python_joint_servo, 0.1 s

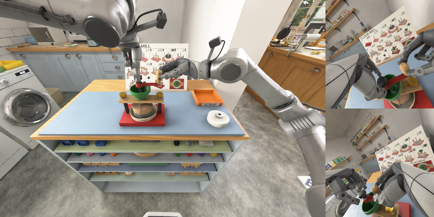R joints 61 52 -29 113 -99 48 -95, 548 13 221, -14 93 -34, 99 15 0, 17, tips 15 31 134, 26 65 135, 6 63 135, -11 47 60. L joints 125 63 -86 130 93 -88 106, 533 101 223, 0 0 -100, -97 -25 0, 24, tips 14 -23 134, 16 -78 136, 7 -47 76, -11 -45 66. Torso joints 556. Camera 141 1 385, 77 1 -63, 2 -100 0
right.servo_j([1.067, 0.912, -0.503, 1.971, -1.727, 0.840, -1.656])
right.gripper.move(0.017)
right.move_thumb(0.015, 0.031, 0.134)
right.move_index(0.026, 0.065, 0.135)
right.move_middle(0.006, 0.063, 0.135)
right.move_ring(-0.011, 0.047, 0.060)
left.servo_j([2.188, 1.100, -1.497, 2.260, 1.615, -1.537, 1.845])
left.gripper.move(0.024)
left.move_thumb(0.014, -0.023, 0.134)
left.move_index(0.016, -0.078, 0.136)
left.move_middle(0.007, -0.047, 0.076)
left.move_ring(-0.011, -0.045, 0.066)
torso.move(0.556)

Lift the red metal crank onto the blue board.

right.servo_j([1.068, 0.911, -0.503, 1.971, -1.727, 0.840, -1.656])
right.gripper.move(0.002)
right.move_thumb(0.014, 0.042, 0.131)
right.move_index(0.024, 0.058, 0.133)
right.move_middle(0.006, 0.059, 0.134)
right.move_ring(-0.011, 0.046, 0.060)
left.servo_j([2.164, 1.129, -1.477, 2.275, 1.594, -1.489, 1.749])
left.gripper.move(0.023)
left.move_index(0.017, -0.079, 0.136)
left.move_middle(0.007, -0.047, 0.078)
left.move_ring(-0.011, -0.044, 0.070)
